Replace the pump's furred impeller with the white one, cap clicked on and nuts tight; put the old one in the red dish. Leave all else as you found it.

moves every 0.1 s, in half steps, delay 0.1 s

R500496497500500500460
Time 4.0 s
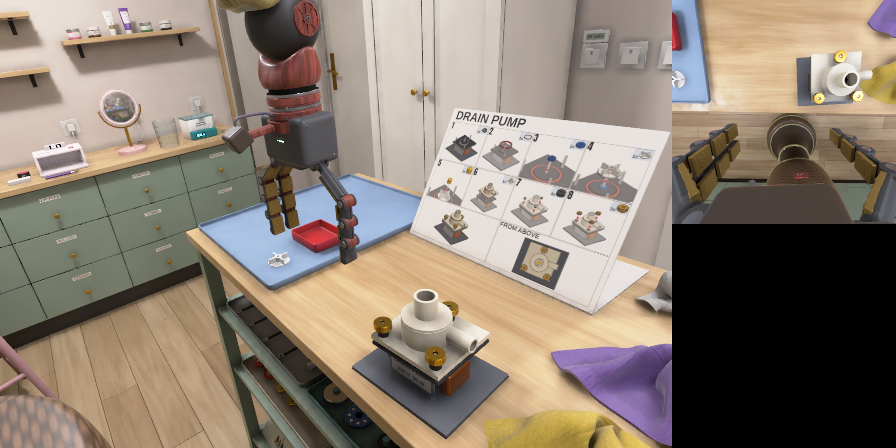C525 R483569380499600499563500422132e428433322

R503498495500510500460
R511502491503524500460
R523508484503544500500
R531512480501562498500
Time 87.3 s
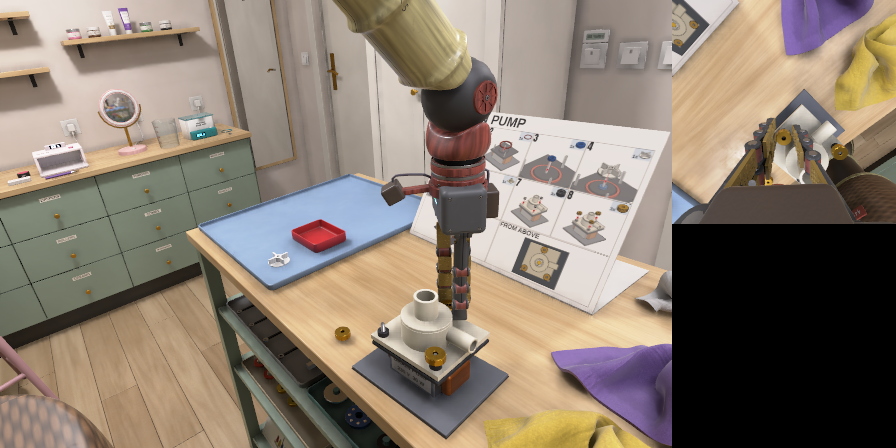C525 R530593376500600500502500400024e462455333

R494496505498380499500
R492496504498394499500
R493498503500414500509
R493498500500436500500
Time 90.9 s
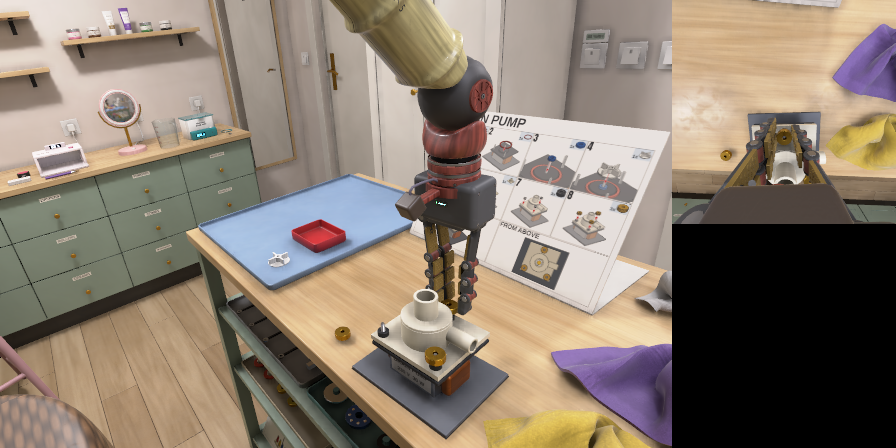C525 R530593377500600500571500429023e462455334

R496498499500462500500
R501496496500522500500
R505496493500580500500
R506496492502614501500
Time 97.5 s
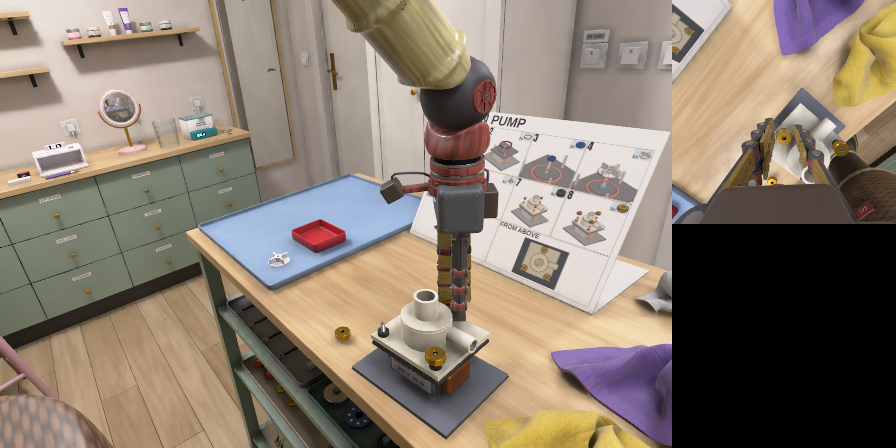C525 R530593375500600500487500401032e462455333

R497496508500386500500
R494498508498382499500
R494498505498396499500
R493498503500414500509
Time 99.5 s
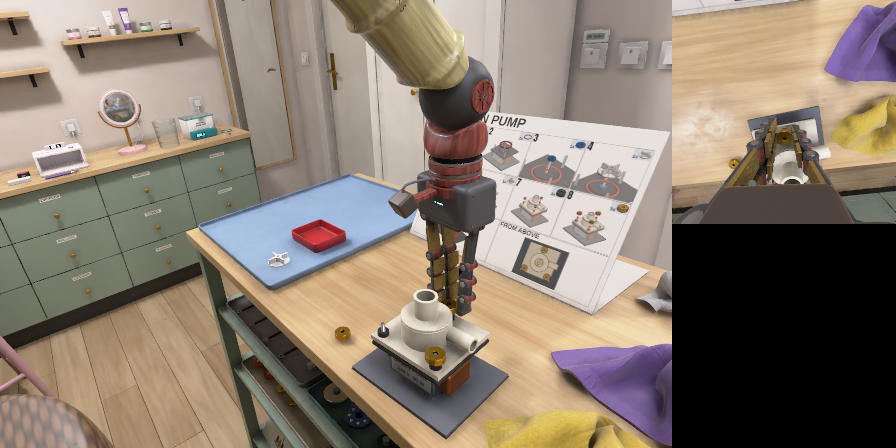C525 R530593377500600500559500419023e462455333

R494496501500436500500
R496496499500460500500
R496496495500516500500
R500496490500570500500
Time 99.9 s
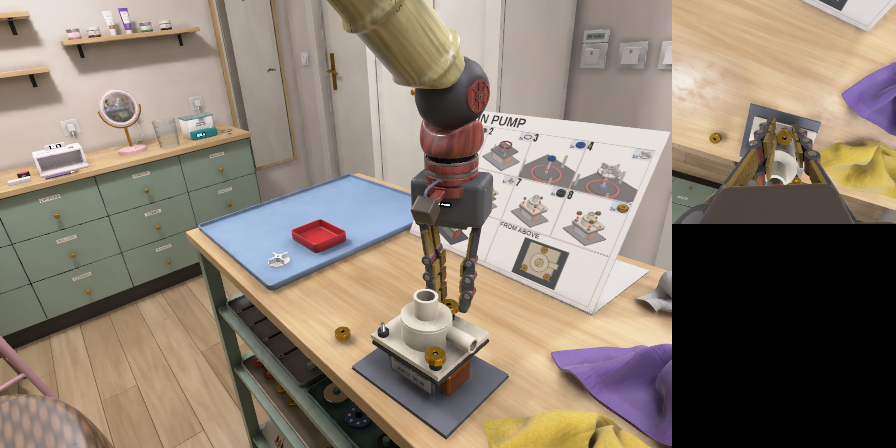C525 R529593378500600500585500447028e461455334

R501496488500600500500
R501496491502604501500
R502498494502590501500
R502498494502572501478
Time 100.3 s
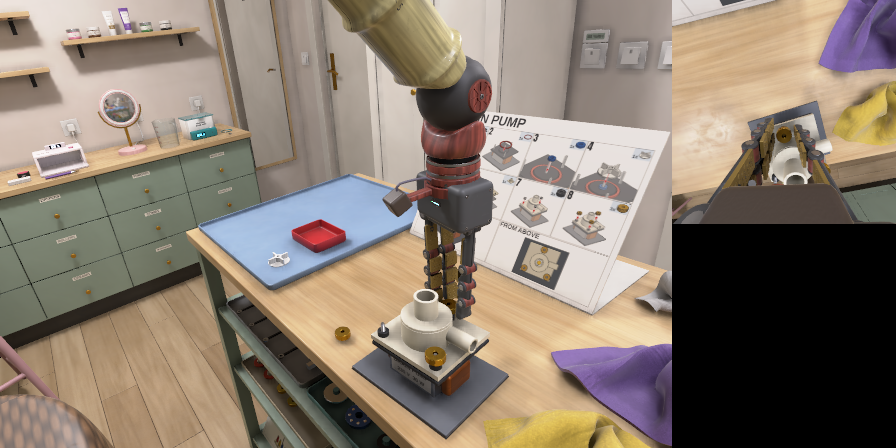C525 R529593376500600500542500409032e461455333

R499496494500554500500
R498496496500534500500
R497496500500478500500
R498498503500422500500
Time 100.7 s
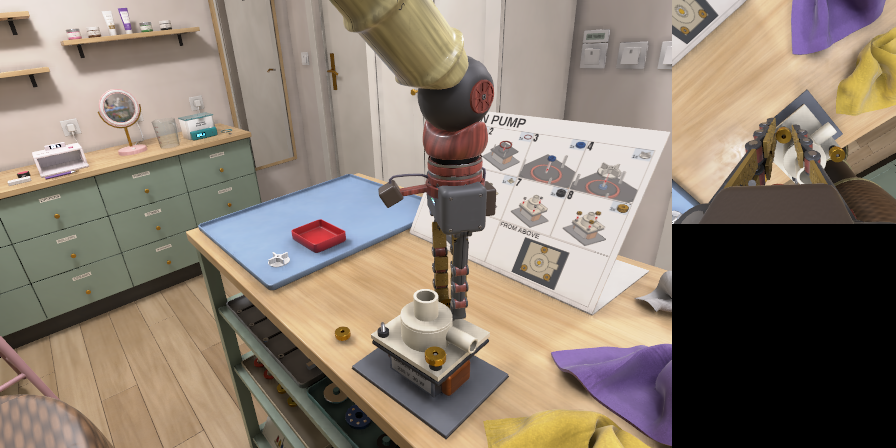C525 R529593376500600500503500400025e461454333

R496498502498398499500
R496496502498406499500
R496498502500428500500
R497496500500450500500
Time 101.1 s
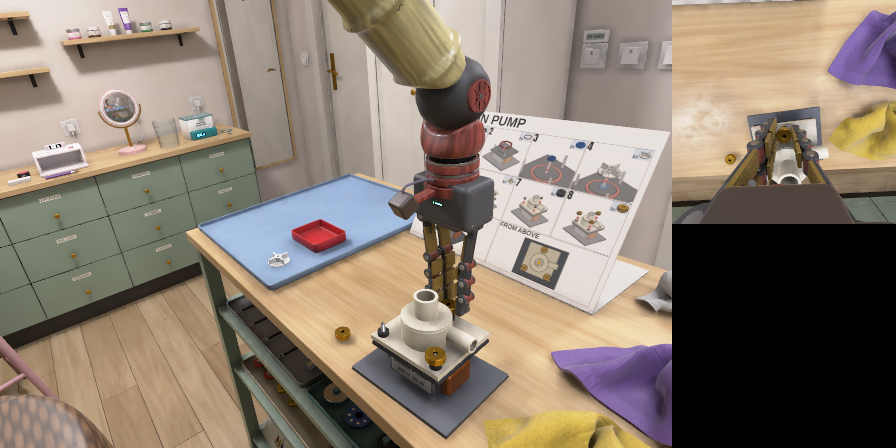C525 R529593377500600500557500418022e461455333

R498494499500474500500
R498492499
R498492499
Re514490508
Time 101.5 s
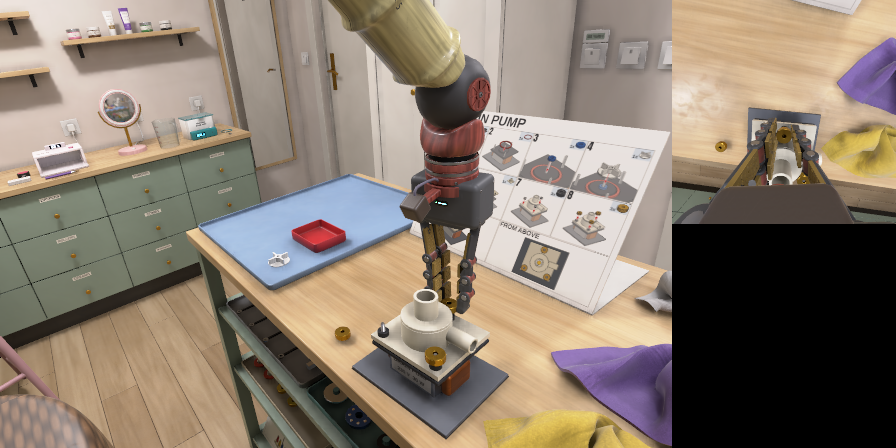C525 R529592377500600500574500433022e461455333

hold
hold
hold
R500486497
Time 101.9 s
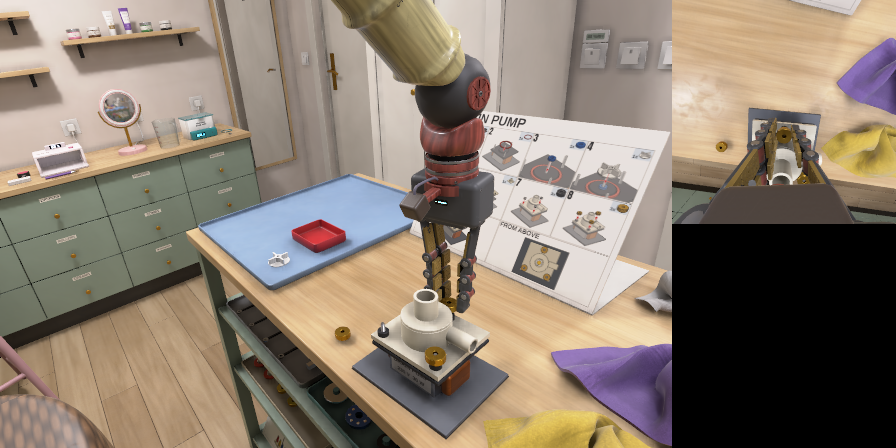C525 R529592377500600500574500433022e462453334

R500480497
R500482497
hold
hold
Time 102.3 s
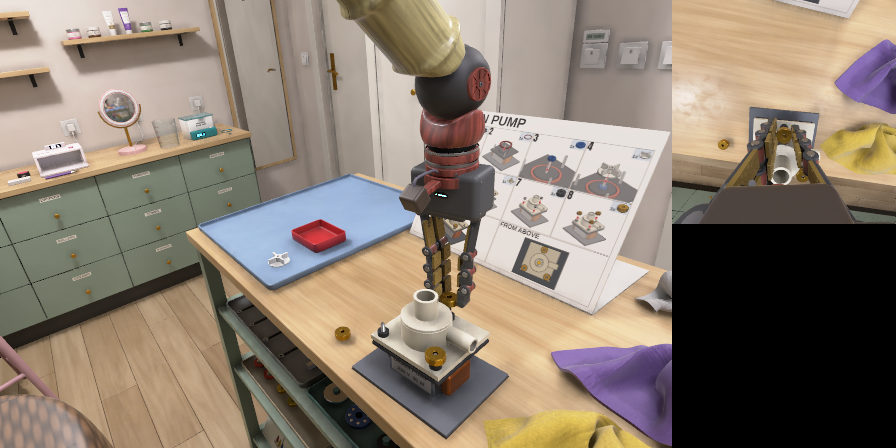C525 R529590377500600500574500433022e461452333

hold
R498478499
R500464500
R506472512501496498500
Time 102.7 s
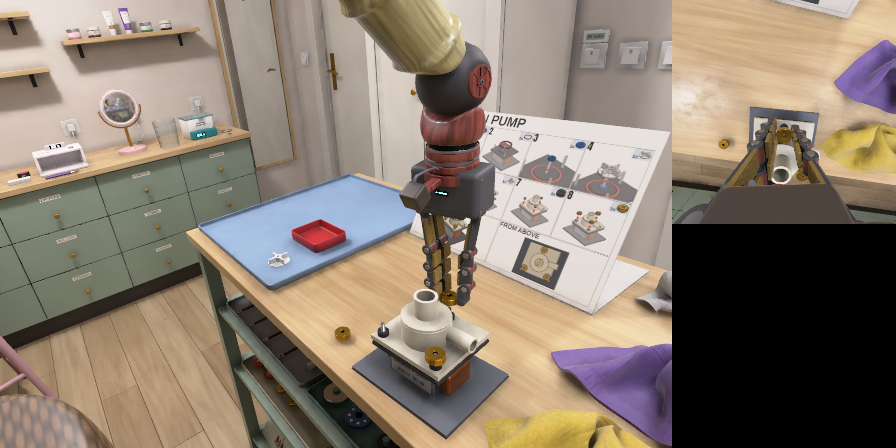C525 R529588377500600500574500433022e460452333

R513500526500494500500
R526532547500490500500
R536556564500488500500
R536574567500488500500
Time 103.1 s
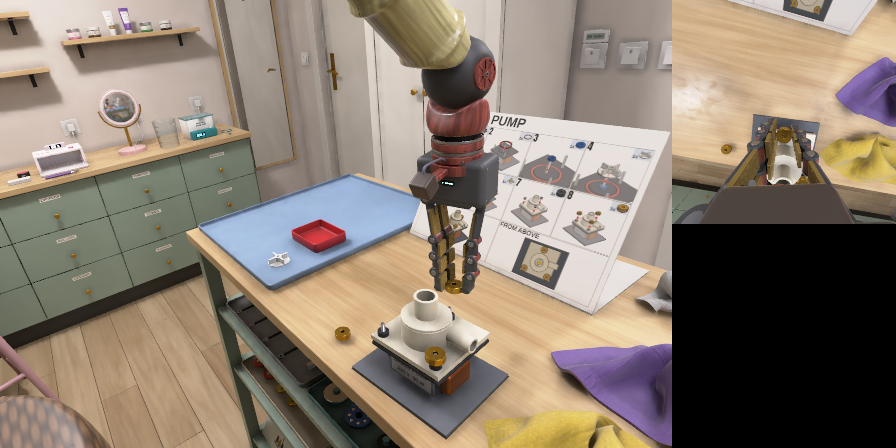C525 R533590384500600500578500437022e463454336

R532580562501488498500
R521578544504490498500
R513570526504494498500
R506550509
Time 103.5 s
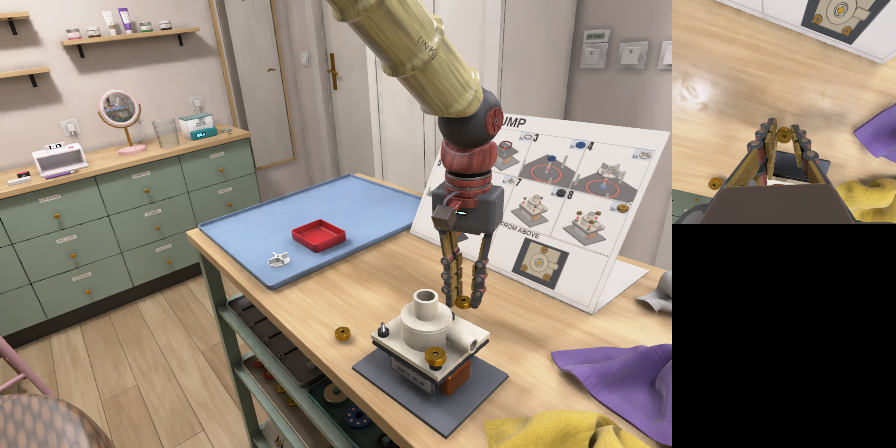C525 R539606395499600499582500443022e472469346

R502530501
R498512499
hold
hold
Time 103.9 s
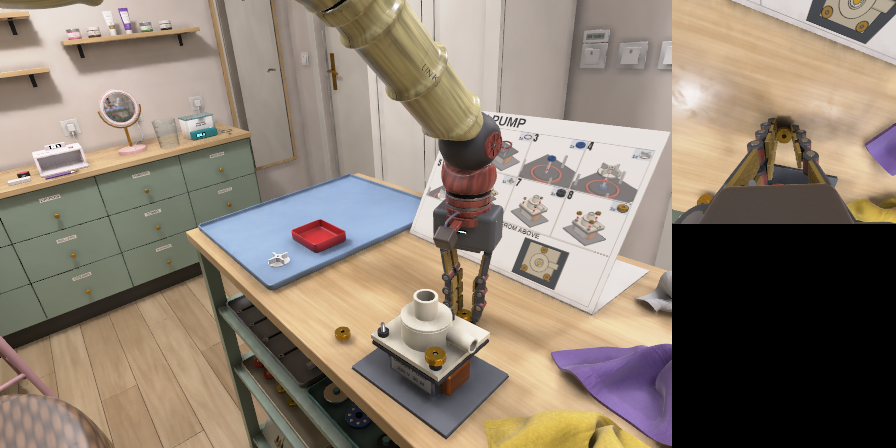C525 R539613396500600500582500443022e475474348

hold
R500496497500500500514
R500496497500500500511
hold
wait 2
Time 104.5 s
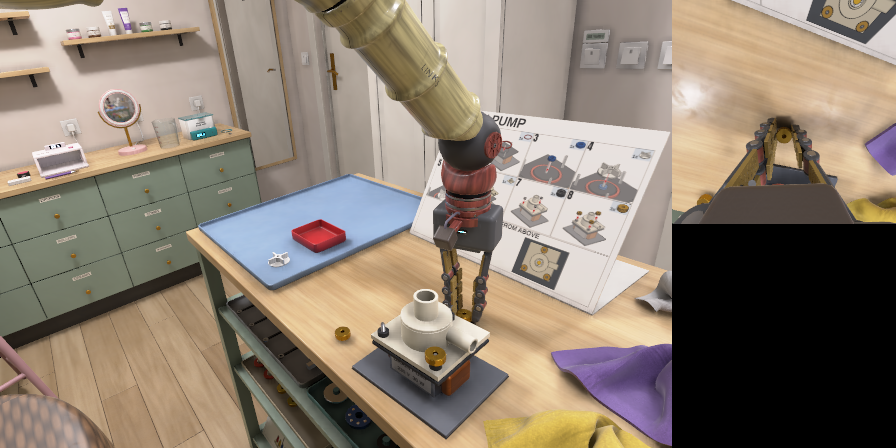C525 R539613396500600500582500443026e475474348

hold
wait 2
R498476496
R497452493
R496420488501498498500
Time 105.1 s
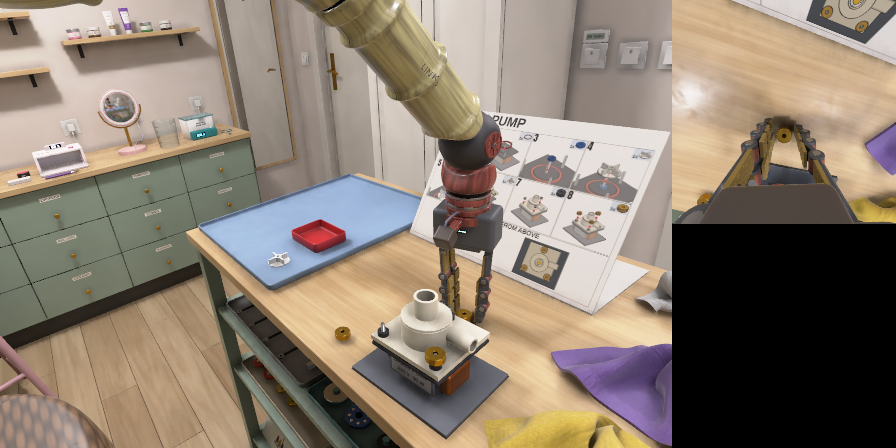C525 R539612396500600500582500443033e474473348

R489404478
R482394466500496500500
R476400451499494502500
R469412437499492502500
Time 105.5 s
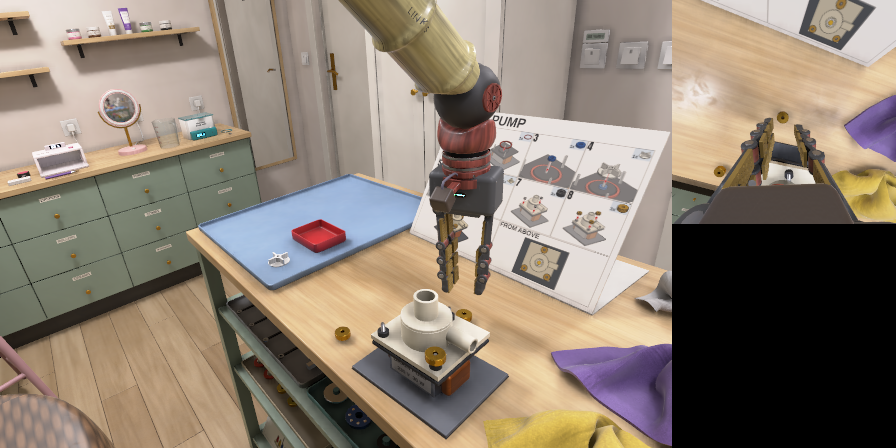C525 R538594392501600501583500445033e468462342

R463424423499492502500
R457440411499490502500
R454458405499490502500
R452478398499488502500
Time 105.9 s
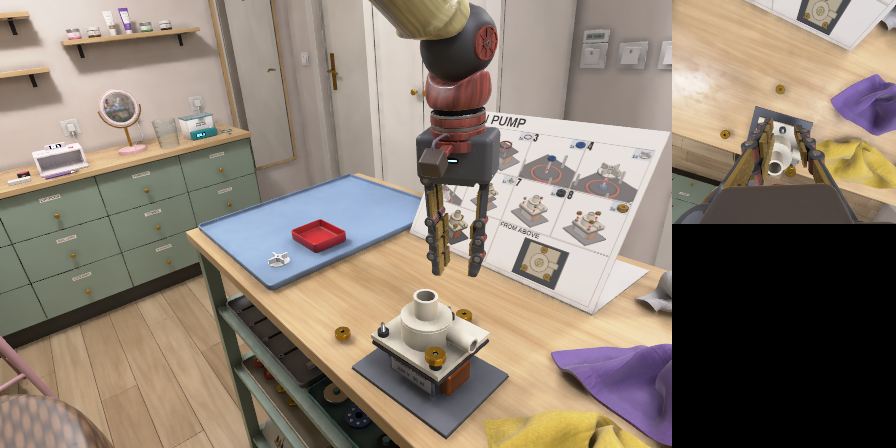C525 R531579378501600501586500450033e457448331

R452494398497488500500
R453514403497490500500
R458532414497492500500
R472542442499494502500
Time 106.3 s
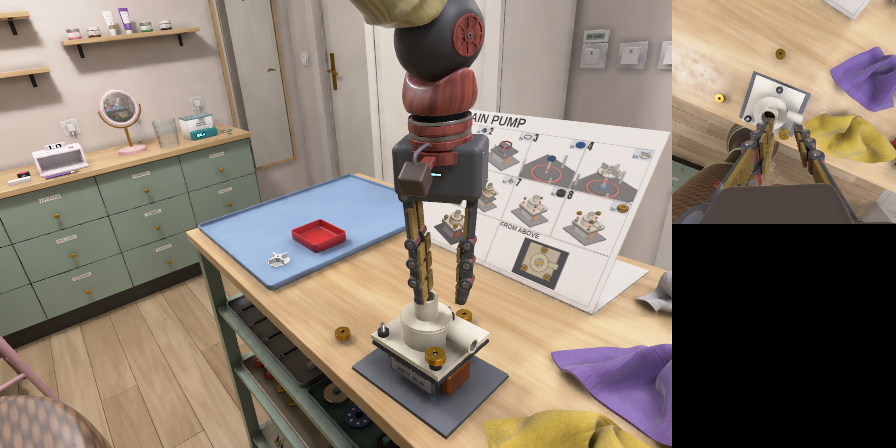C525 R521577358501600501590500456033e448441320

R486542471499496502500
R496526492
hold
R497496498
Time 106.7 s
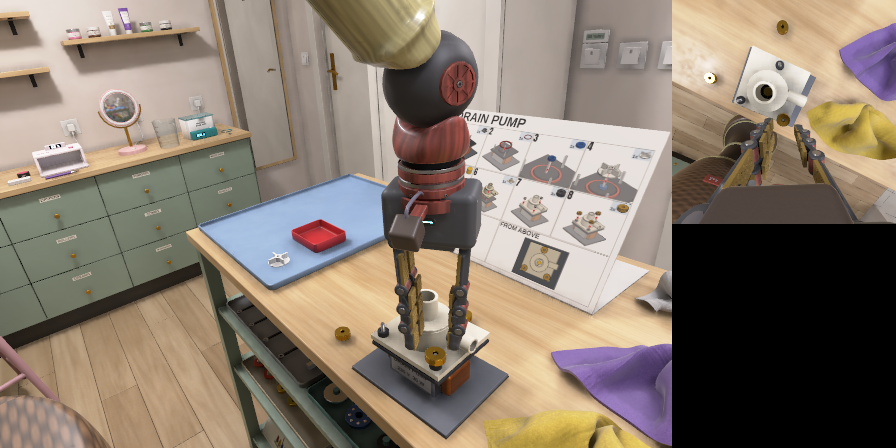C525 R517585351500600501591500459033e449442318

hold
hold
hold
R500498500
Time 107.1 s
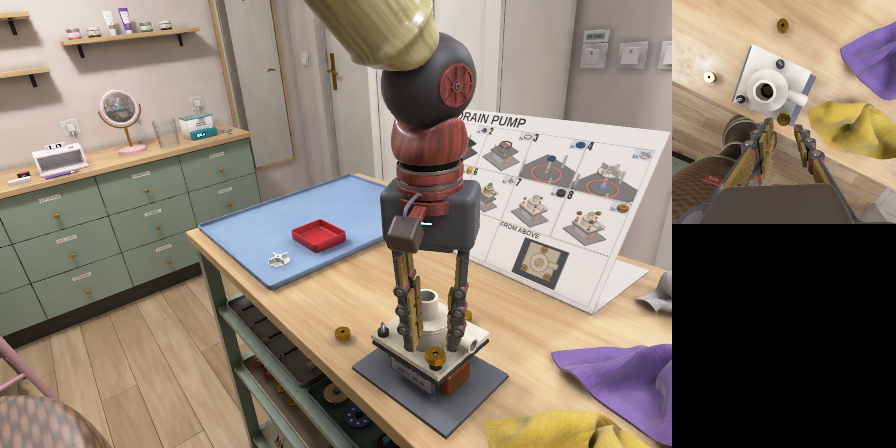C525 R517585351500600501591500459033e449442318

hold
Re515498510
R498498499
hold
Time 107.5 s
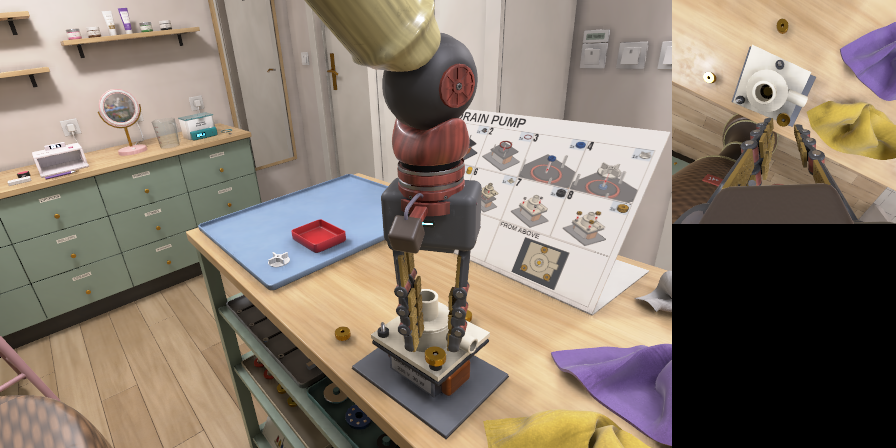C525 R517585351500600500591500459033e450442318

hold
hold
R498496499
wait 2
R498508499
R497520500
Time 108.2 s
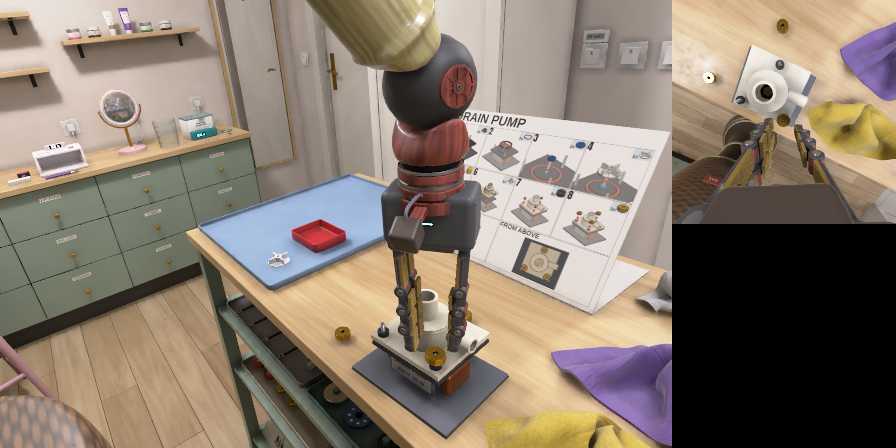C525 R517585351500600500591500459033e450442318

R497530500
R499530502
R500526500
R500518500
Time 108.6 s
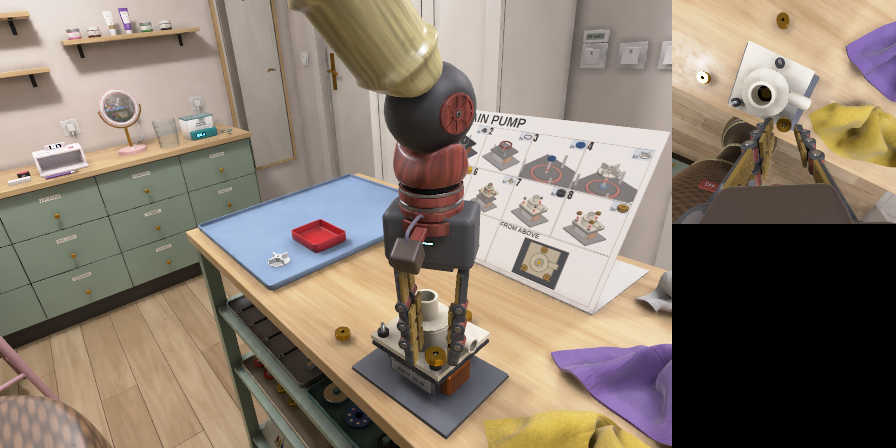C525 R517592351500600500591500459033e453444320

hold
hold
hold
R498498499
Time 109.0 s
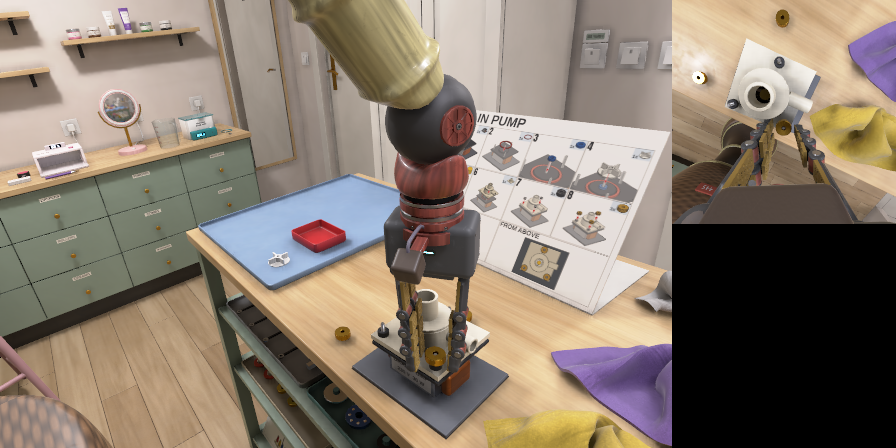C525 R517594351500600500591500459033e454445321

hold
R498498499500500500477
hold
hold
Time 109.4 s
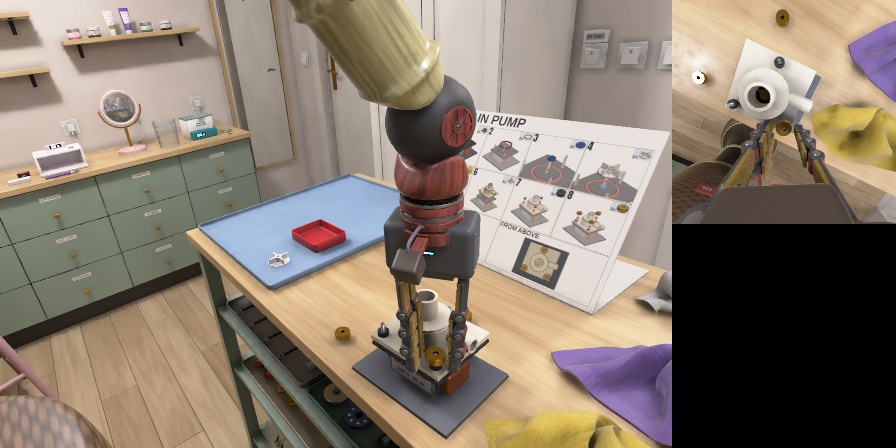C525 R517594351500600500591500459033e455446321

hold
hold
hold
hold
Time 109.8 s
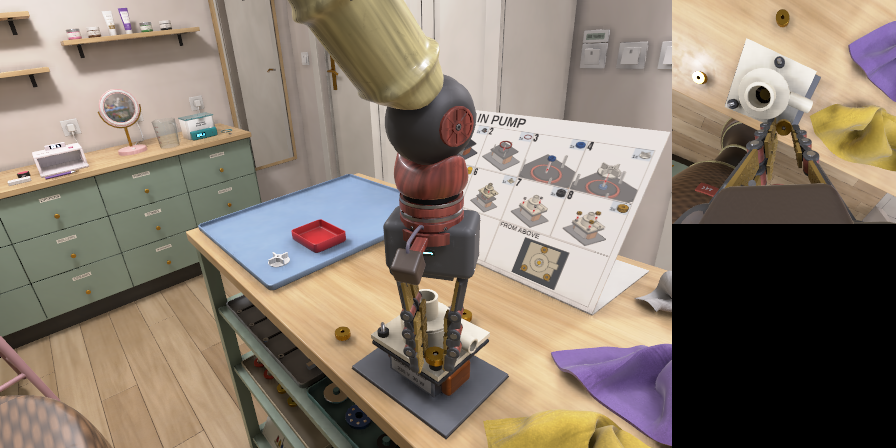C525 R517594351500600500591500459023e454446321

hold
hold
hold
R500496500498474499500
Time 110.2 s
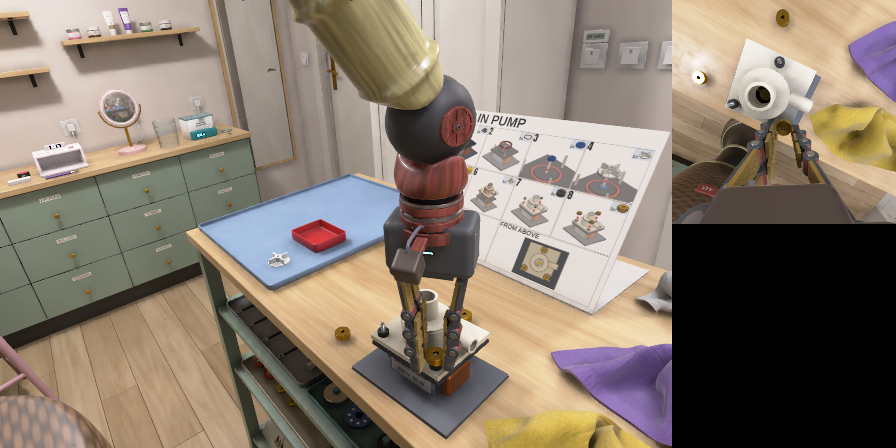C525 R517594351500600500591500459022e454446321

R503496500498426499500
R506496499498388499500
R504496501500374497500
R504496501500376497500
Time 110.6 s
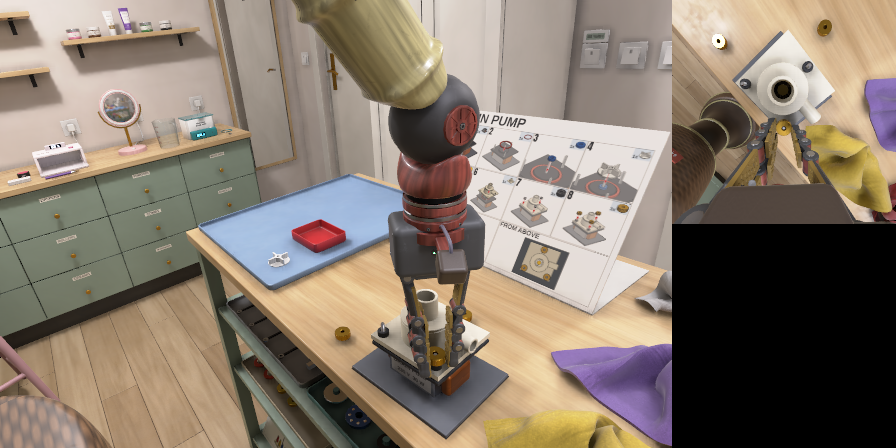C525 R518594351500600500599500513022e455446321

R503496502498384499500
R500496503498404499515
R499496502501430498510
R498496499501486498500
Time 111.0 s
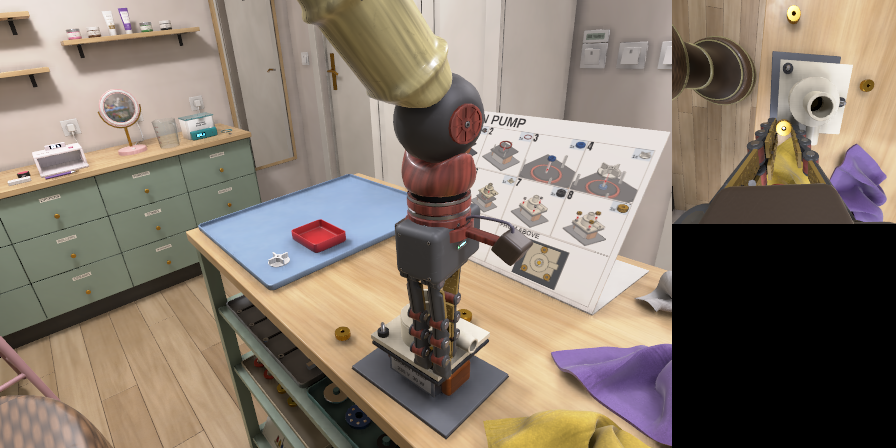C525 R519594352500600500569500573022e456446321

R499496492500556500500
R495496489500606500500
R492498490502624501500
R489498495502626501500
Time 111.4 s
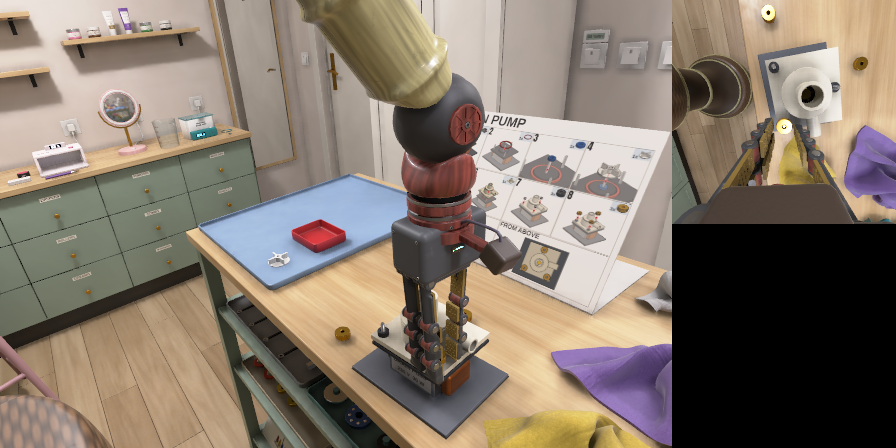C525 R519594351500600500590500544032e455446321

R490498498500626500500
R490496500500614500500
R490496503500590500500
R492496501500568500486
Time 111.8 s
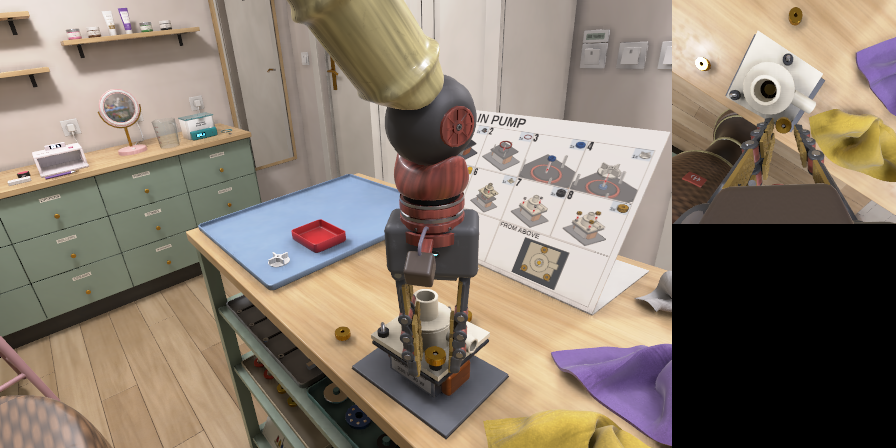C525 R517594350500600500596500471032e454446320

R494498501500552500500
R498498499500508500500
R505496496500442500500
R508496496500392500500
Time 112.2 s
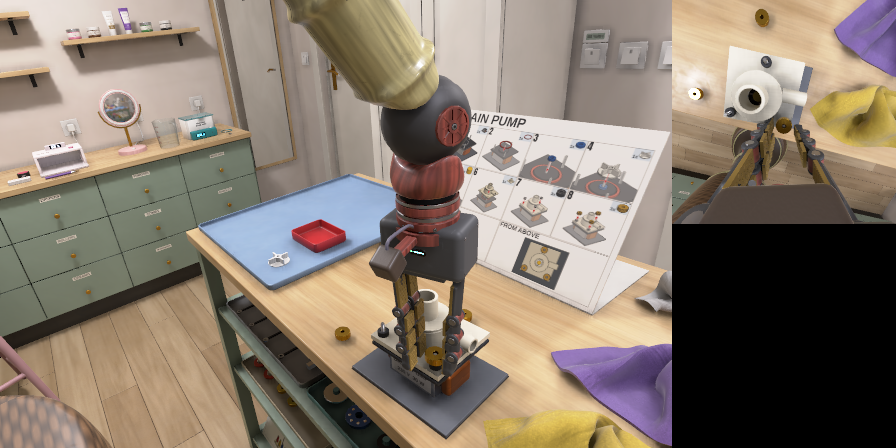C525 R517594351500600500584500446032e454445321

R508496496500376500500
R508498499500374500500
R509498501498372499500
R508498503500372497500
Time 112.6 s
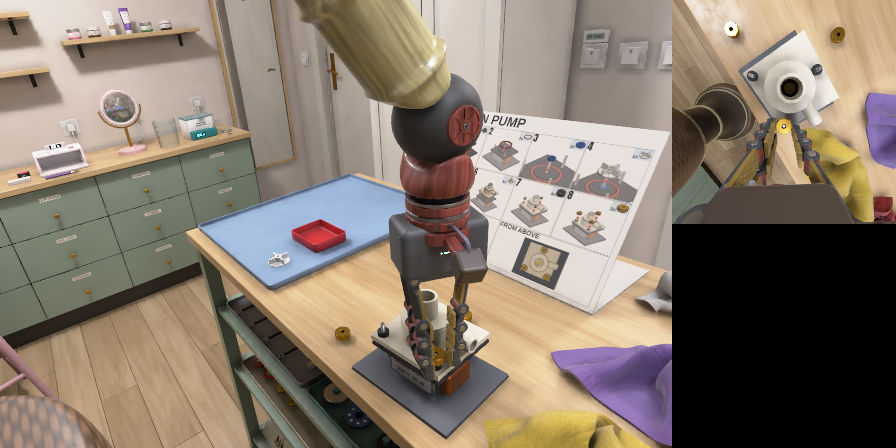C525 R519594351499600500596501528024e455446320

R507498505500372497492
R504498505501392498514
R502498504501424498508
R498498499501484498500
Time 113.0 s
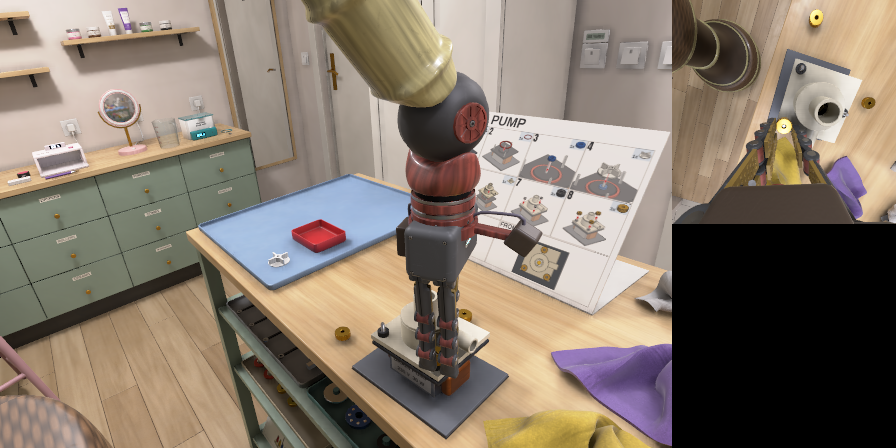C525 R520594352499600500551500586023e456447321

R495498494501556498500
R491498491500608500500
R490496493500626500500
R489496495500626500500
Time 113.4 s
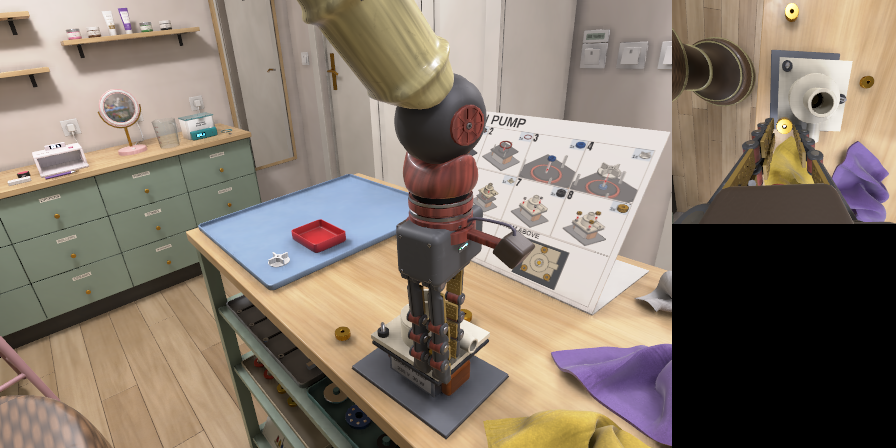C525 R520594351500600500578500563032e455446321

R488496496502626501500
R488498496502628501500
R490498500502628501500
R490498503500608500486
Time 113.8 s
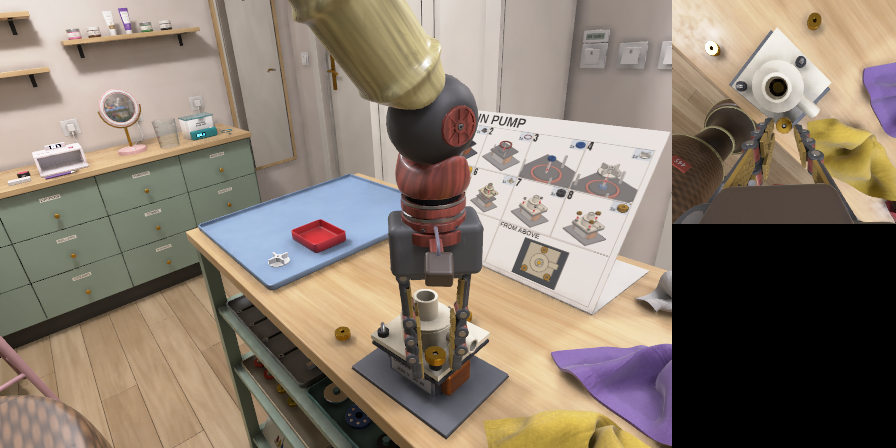C525 R517594350500600500598500479032e454446320

R493496503500576500500
R497496498500516500500
R503496495500444500500
R508496496500394500500
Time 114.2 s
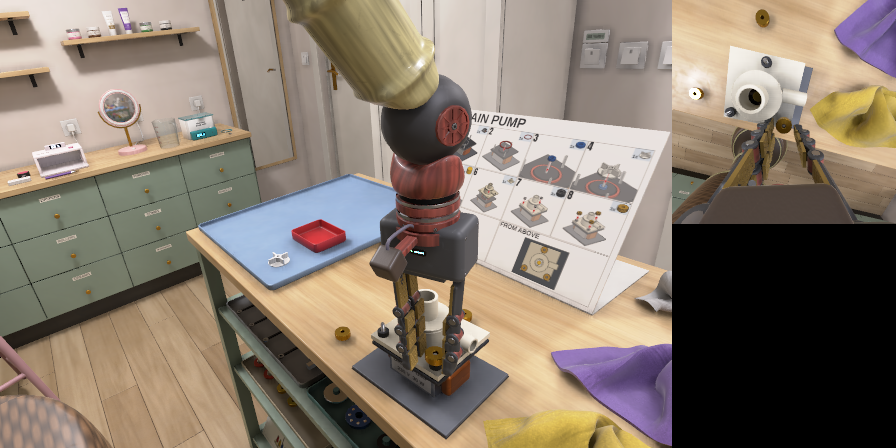C525 R517594351500600500584500446031e454445320

R510498497500376500500
R508498499498372499500
R509498501500372497500
R507498505500372497500
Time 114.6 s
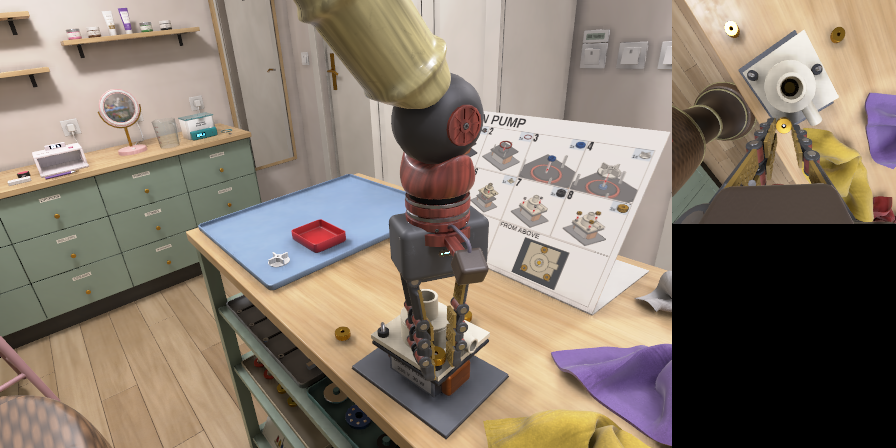C525 R519594350500600500596500529024e455446320

R505498506498374499492
R503498507498392499515
R501498506501424498508
R497498500501484498500
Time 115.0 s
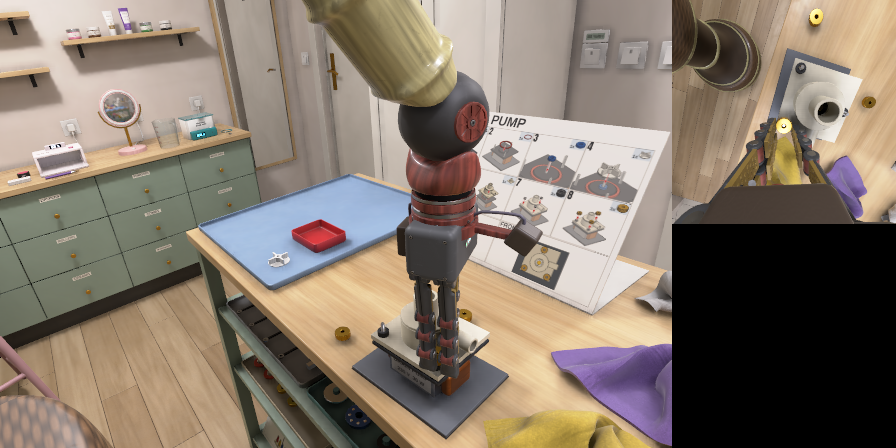C525 R520594352499600499552501586023e456447321

R495498494501556498500
R491498491502606501500
R490496493502626501500
R489496495502628501500
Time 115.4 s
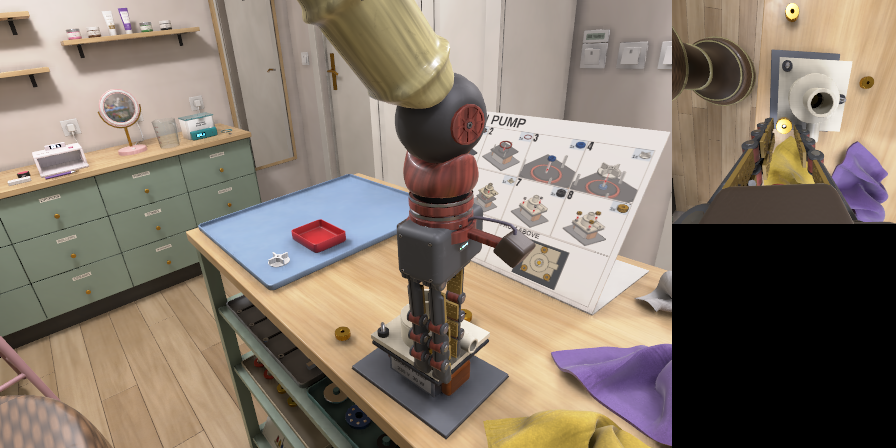C525 R520594351500600500577500563032e455447321

R488498496500628500500
R488498496500628500500
R487496501500626500500
R489496502502608501486
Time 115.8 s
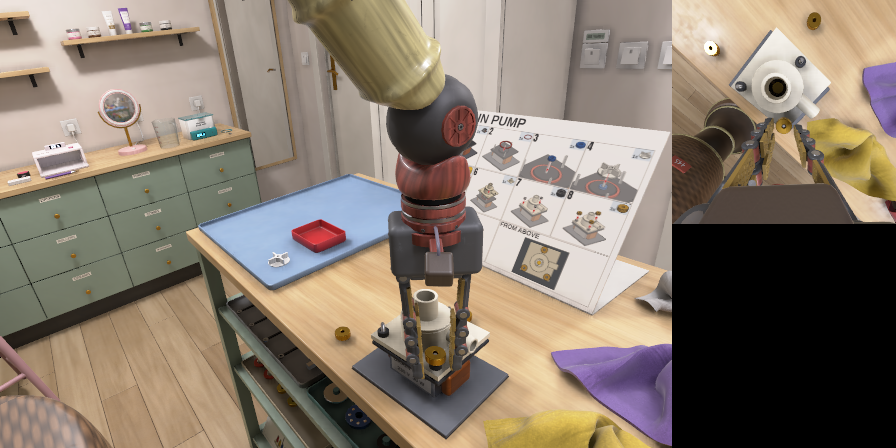C525 R518594350500600500598500479032e454446320

R492496501502576501500
R498498499500516500500
R505498496500444500500
R508498496500394500500
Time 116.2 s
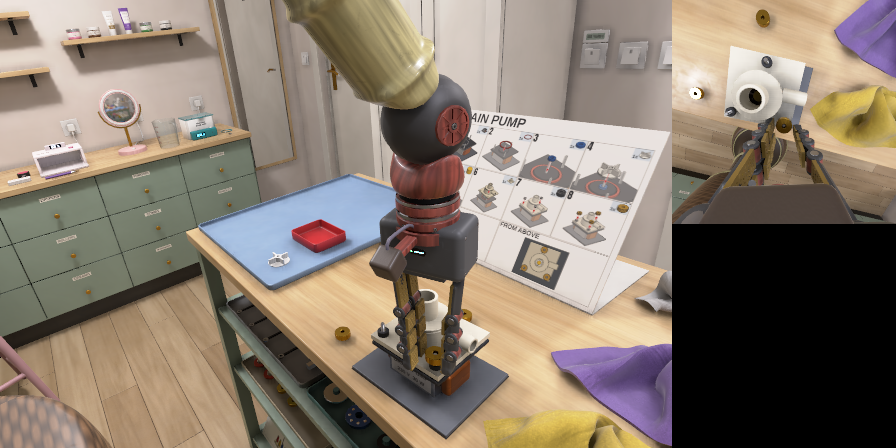C525 R517594351500600500584500446026e453446320

R510496497498376499500
R508496499500372497500
R509496501500372497491
R508496503498372499500
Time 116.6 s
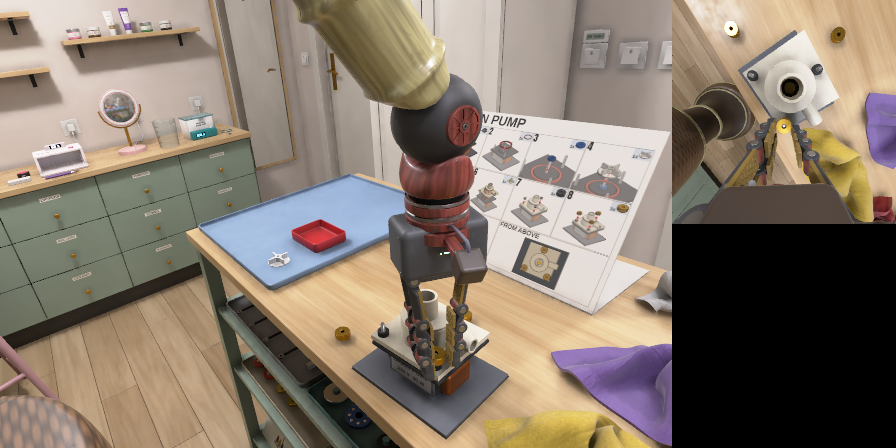C525 R519594350499600500596500529023e455446320

R507496505498372499500
R504496505500392497514
R502496504501424498509
R499496502501458498500
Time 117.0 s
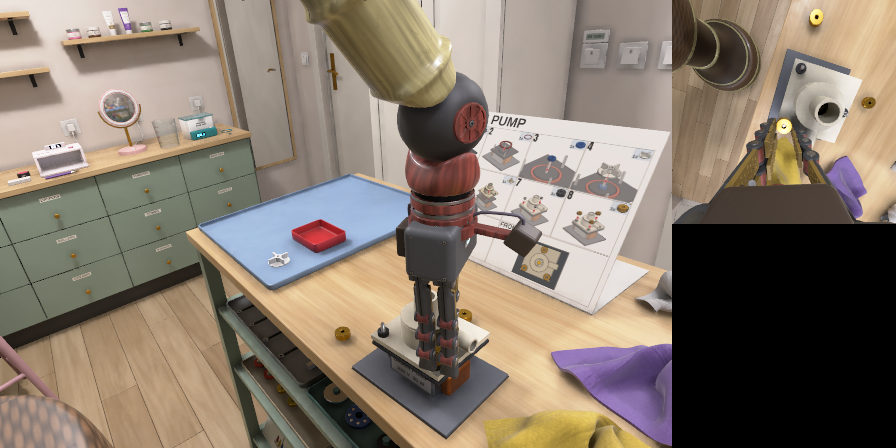C525 R520594352500600500551500586023e456447321

R498496499500482500500
R498498499
Re511496508
hold
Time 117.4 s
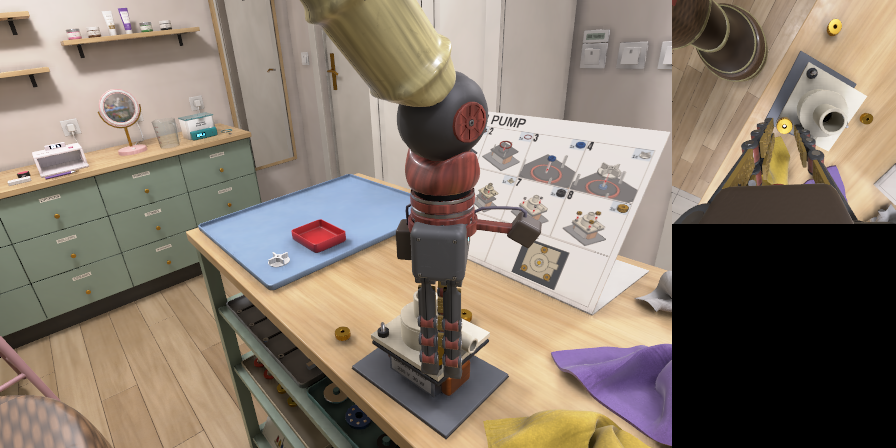C525 R520594352500600500534500594032e456447321

hold
hold
R497496498
hold
hold
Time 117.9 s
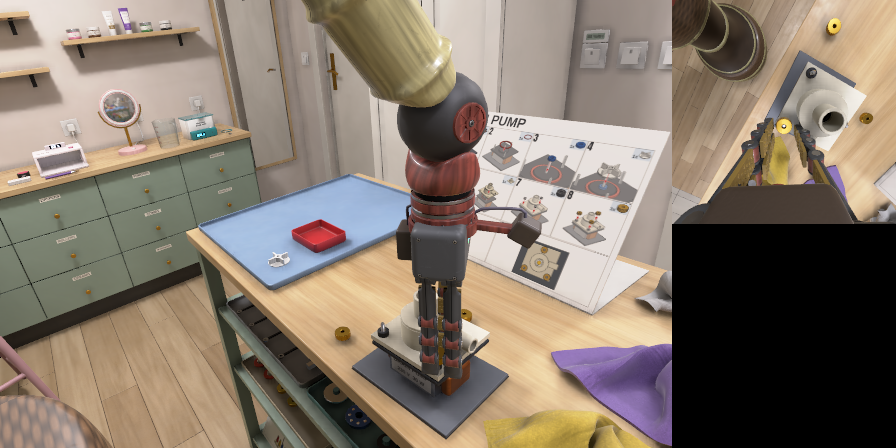C525 R520594352500600500534500594032e456446321

hold
R496498495500550500500
R493496493502600501500
R491496491502626501500
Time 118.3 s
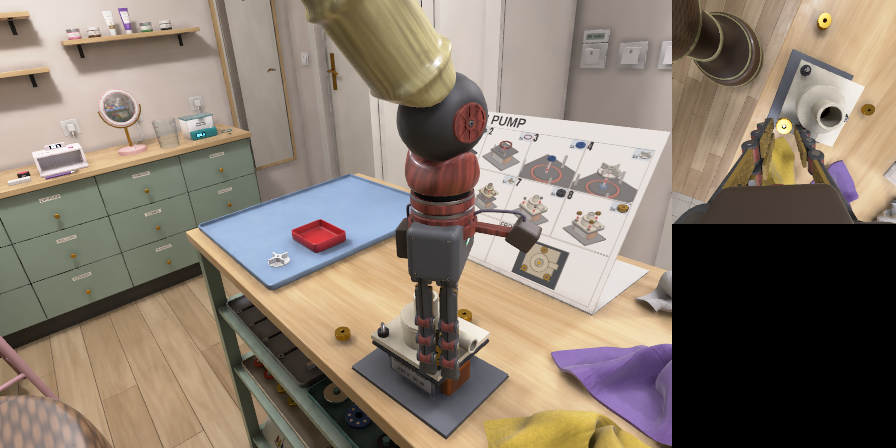C525 R520594351500600500553500585032e456446321

R490496493500626500500
R489498495500626500500
R487498498500626500500
R488496499502628501500
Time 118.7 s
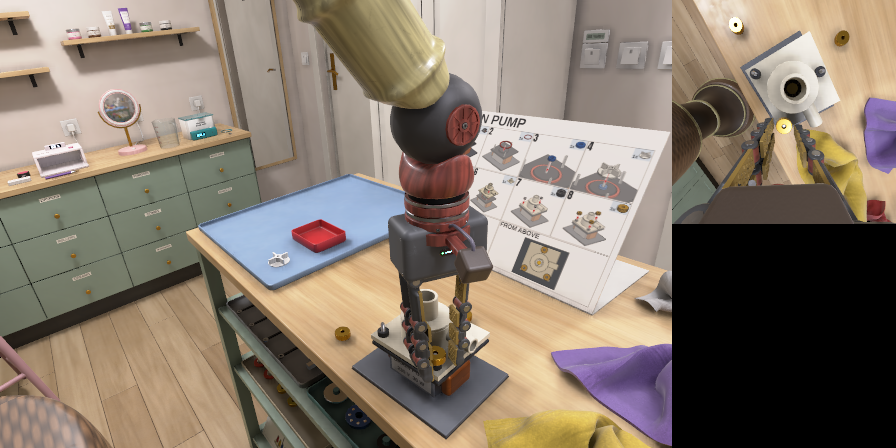C525 R518594350500600500599500512032e455446320

R489496502502622501486
R492496501500594500500
R494498501500550500500
R501496498500478500500
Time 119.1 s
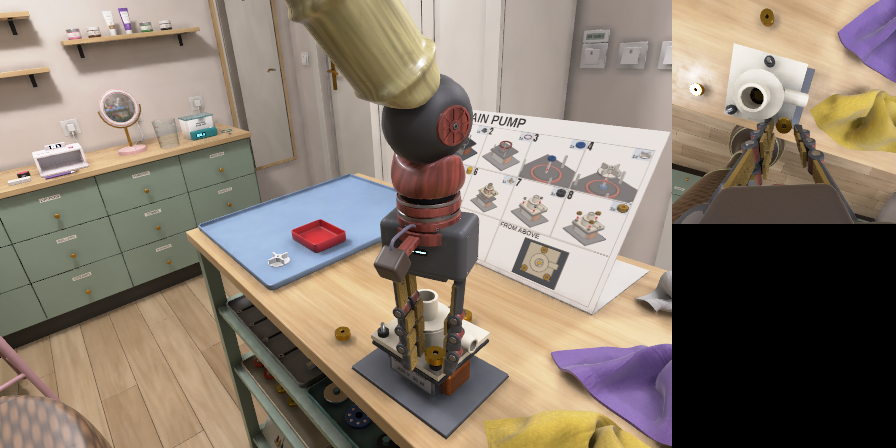C525 R517594351500600500581500442031e454445320

R506496495500414500500
R508496496500380500500
R510496497500374497500
R510496500500374497493
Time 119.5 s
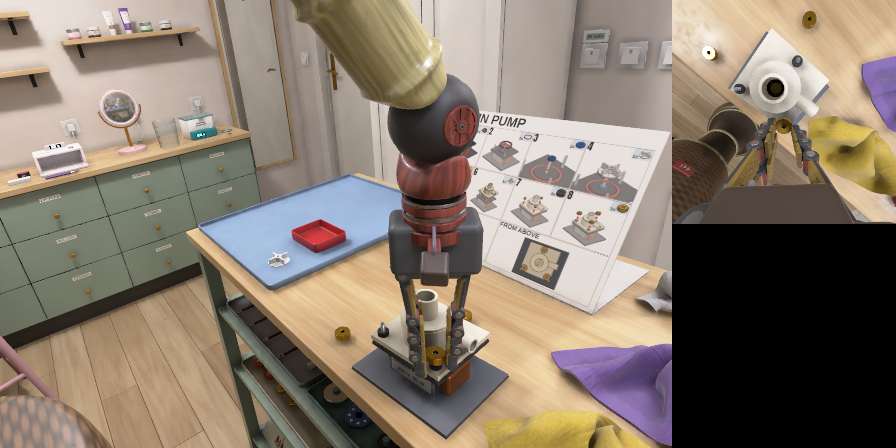C525 R518594350499600500600501496023e454446320

R508496503498372499504
R507496505498372499500
R505496506500378497515
R502496504501406498510
